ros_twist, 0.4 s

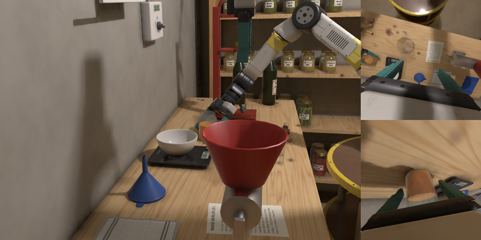R 724 -277 40, 55 47 -69, -65 76 0, 110. L 550 143 412, 0 0 -100, 0 100 0, 110. Camera 498 1100 548, 22 -92 -31, -97 -22 -3

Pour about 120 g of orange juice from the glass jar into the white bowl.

right_twist: {linear: {x: 0.004, y: 0.005, z: -0.004}, angular: {x: 0.00, y: 0.00, z: 0.00}}
right_gripper: {position: 0.070}
left_twist: {linear: {x: 0.000, y: 0.000, z: 0.000}, angular: {x: 0.00, y: 0.00, z: 0.00}}
left_gripper: {position: 0.110}
